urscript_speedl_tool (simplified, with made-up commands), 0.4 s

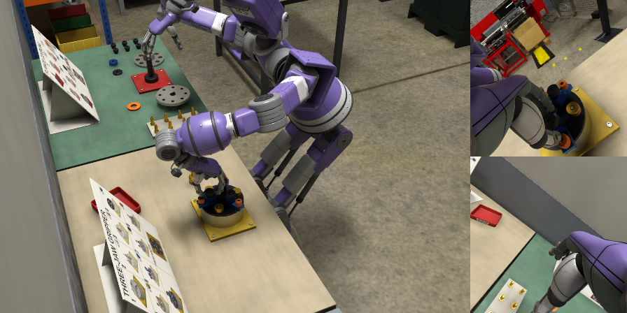R -267 880 1647, 0 100 0, -90 0 -43, 96, tips 15 -12 123, 21 106 124, 4 106 125, -13 107 122. L -102 1093 1160, 0 100 0, -95 0 -31, 35, tips 15 -22 125, 24 -72 125, 6 -71 125, -10 -40 66. Base. Camera 1211, -1 64 77, 100 2 0

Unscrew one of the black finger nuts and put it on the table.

right: speedl(in_tool([0.000, 0.000, 0.000, 0.00, 0.00, 0.00]), a=5)
right: rq_move(0)
right: set_thumb([0.000, 0.000, 0.000])
right: set_index([0.000, 0.000, 0.000])
right: set_middle([0.000, 0.000, 0.000])
right: set_ring([0.000, 0.000, 0.000])
left: speedl(in_tool([0.001, 0.001, 0.000, 0.00, 0.00, -0.03]), a=5)
left: rq_move(195)
left: set_thumb([0.000, -0.013, 0.000])
left: set_index([0.000, 0.015, -0.001])
left: set_middle([0.000, 0.019, 0.000])
left: set_ring([0.000, 0.000, 0.000])
set_base([0.000, 0.000, 0.000])
